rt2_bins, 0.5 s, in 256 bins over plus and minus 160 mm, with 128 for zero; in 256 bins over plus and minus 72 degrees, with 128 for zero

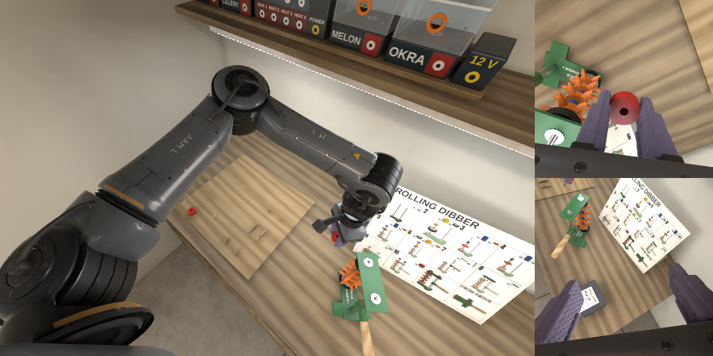R 542 -398 553, 30 66 -69, 94 -10 32, 94. L 506 173 231, 0 0 -100, 40 92 0, 30. Base. Camera 200 63 840, 32 52 -79, 85 -53 0

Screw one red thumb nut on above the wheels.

0 128 128 128 128 128 128 0 168 66 144 128 128 128 207 128 128 128
